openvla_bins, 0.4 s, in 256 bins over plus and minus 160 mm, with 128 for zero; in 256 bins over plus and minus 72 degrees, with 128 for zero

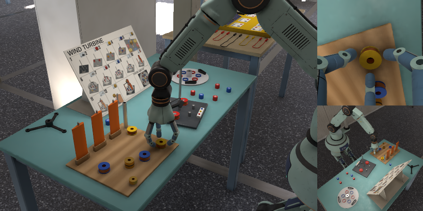R 7 120 1140, 0 87 50, 16 49 -86, 48, tips 0 -32 147, 28 16 146, -28 16 147. Base. Camera 713, 0 -86 -50

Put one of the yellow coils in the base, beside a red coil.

129 134 132 128 128 128 87 128 128 128 128 128 128 128 128 128 128 128 128
